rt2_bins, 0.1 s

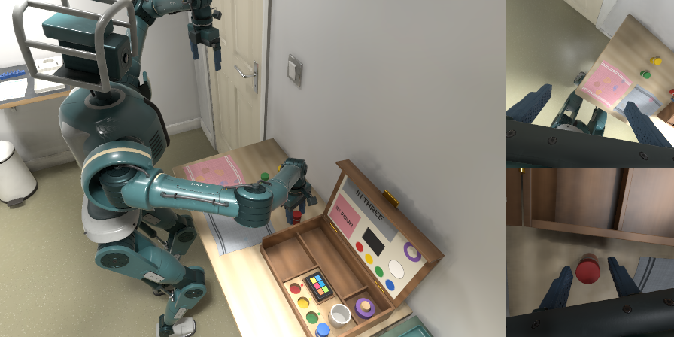R 535 -194 40, 7 -12 -99, -87 -49 0, 54. L 342 269 412, 1 0 -100, 50 -87 0, 110. Base. Camera 193 -824 944, 20 69 -70, 96 -28 0

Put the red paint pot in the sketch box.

0 128 127 128 128 128 126 213 128 128 128 128 128 128 0 128 128 128
